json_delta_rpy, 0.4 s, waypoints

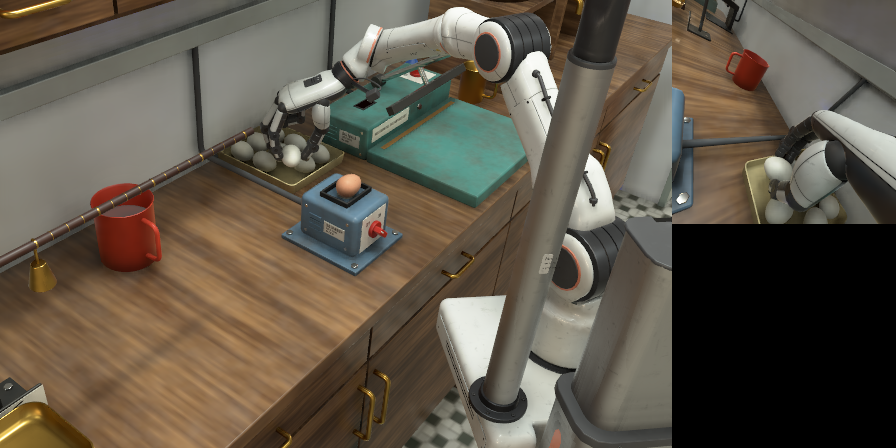R 641 412 933, 0 17 -99, 0 99 17, 38, tips 22 36 177, 34 95 178, 9 95 178, -15 61 79, -31 59 72. Camera -759 553 1756, 80 -14 -59, -14 -99 6

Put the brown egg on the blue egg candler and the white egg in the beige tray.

{"arm": {"position": {"x": -0.4, "y": -1.9, "z": -25.2}, "rotation": {"roll": 0.1, "pitch": 0.0, "yaw": 0.0}, "grip": 0.17, "thumb": {"thumb_x": 0.5, "thumb_y": 7.7, "thumb_z": -1.3}, "index": {"index_x": -0.5, "index_y": -4.0, "index_z": -1.0}, "middle": {"middle_x": 0.0, "middle_y": -3.3, "middle_z": -1.0}, "ring": {"ring_x": 0.1, "ring_y": 0.0, "ring_z": 0.0}, "little": {"little_x": 1.3, "little_y": 0.1, "little_z": 0.6}}}
